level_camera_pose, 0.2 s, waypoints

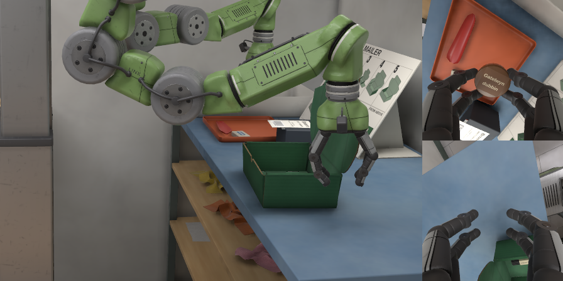R 266 405 1247, 11 99 2, -98 10 16, 45, tips 18 -30 147, 18 31 146, -18 31 146, -18 -30 147. L 164 414 2029, 1 100 1, 77 -1 64, 43, tips 20 29 145, 18 -31 146, -18 -23 144, -18 23 144. Base. Camera 531, 1 27 96, 100 -5 0
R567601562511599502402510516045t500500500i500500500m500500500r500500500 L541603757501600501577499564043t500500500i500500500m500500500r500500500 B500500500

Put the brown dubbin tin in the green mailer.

R567601562510599503402510516045t500499500r500501500 L541601743500600500580500560029t498471489i500543480m501530487r501469486
